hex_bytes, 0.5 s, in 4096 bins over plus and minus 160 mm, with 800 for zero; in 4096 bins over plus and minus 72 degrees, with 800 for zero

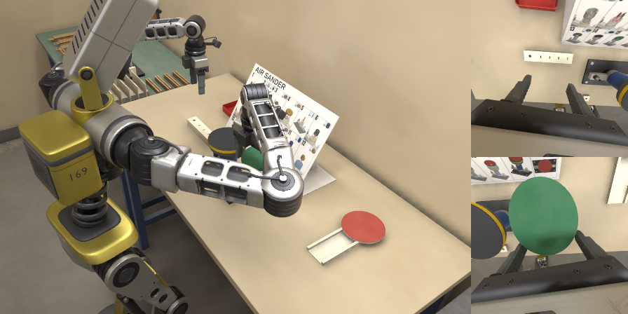R 51 742 927, 0 100 -1, 68 -1 -73, 95. L -128 713 1313, 0 100 0, 40 0 -91, 70. Base. Camera 934, 0 62 79, 100 0 0

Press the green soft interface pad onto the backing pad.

8153056E88008038022B58008008008008008005D3800800800
